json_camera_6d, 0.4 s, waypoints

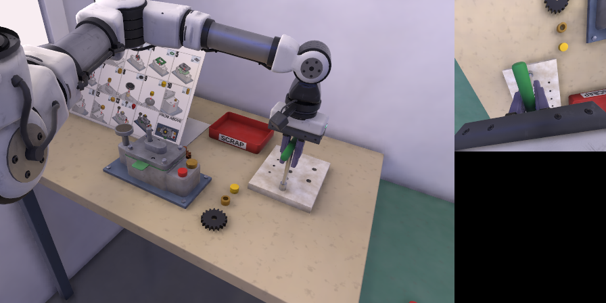R 140 17 695, -7 81 58, -88 -32 34, 16. Base. Camera 517, 7 -81 -58
{"arm": {"position": [0.140, 0.017, 0.695], "rotation": [-0.461, 0.488, -0.741, -0.884, -0.321, 0.339], "gripper": 0.016}, "base": [0.000, 0.000, 0.000]}

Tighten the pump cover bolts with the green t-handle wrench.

{"arm": {"position": [0.140, 0.008, 0.689], "rotation": [-0.461, 0.488, -0.741, -0.884, -0.321, 0.339], "gripper": 0.000}, "base": [0.000, 0.000, 0.000]}
